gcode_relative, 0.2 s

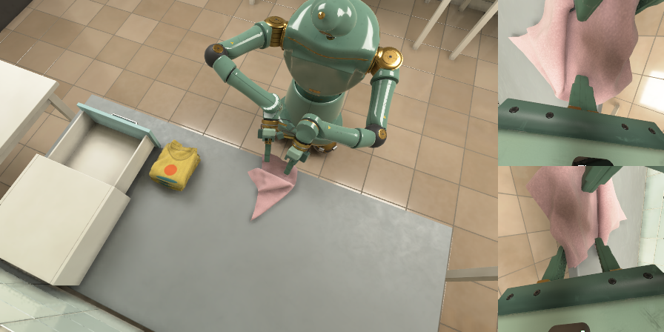R 683 -69 11, 77 24 -59, 58 14 80, 47. L 710 27 17, 57 -10 -82, -80 18 -57, 0. Base. Camera 1147 67 1060, -35 -17 -92, -39 92 -2

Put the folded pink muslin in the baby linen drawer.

T1 G91 G1 X-1.1 Y-0.3 Z3.4 A0.2 B-0.1 C0.0 S40.7
